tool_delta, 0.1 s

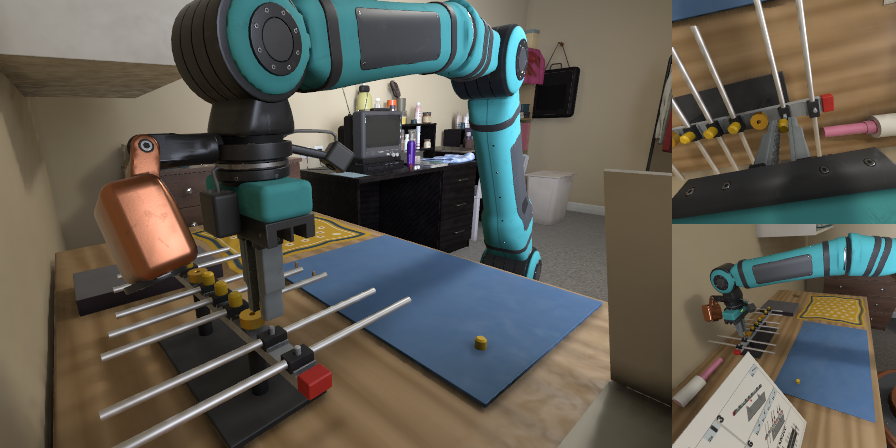R -74 164 312, 0 100 0, 66 0 -75, 14. Base. Camera 303, -1 27 96, 100 3 0

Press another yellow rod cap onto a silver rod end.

R500500501500500500486 B500500500
